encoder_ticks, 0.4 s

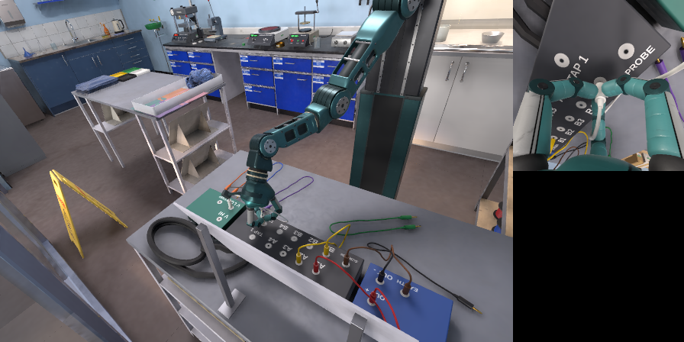R joints 19 42 47 21 -54 152, 637 -147 892, 0 6 -100, -100 -6 0, 7, tips 0 -10 136, 12 7 138, -10 6 137. Torso joints 759. Base. Camera 1043 224 1503, -59 -54 -60, -59 79 -12
2261,2524,2583,2283,1438,3775,7,0,-10,136,12,7,138,-10,6,137,759,0,0,2048

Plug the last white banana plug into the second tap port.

2260,2527,2569,2285,1448,3770,0,0,2,126,-9,-5,120,7,-4,121,759,0,0,2048
